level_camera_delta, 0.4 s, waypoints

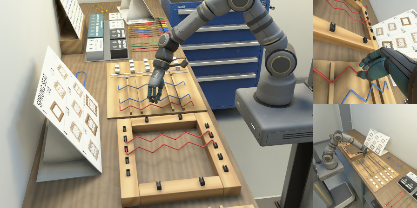R -13 691 1204, 0 100 0, -57 0 -82, 11, tips 12 28 105, 20 51 106, 6 52 105. Base. Camera 743, -1 51 86, 100 2 0

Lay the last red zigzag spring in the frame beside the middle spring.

R500526499500500500501t500500500i500500500m500500500 B500500500
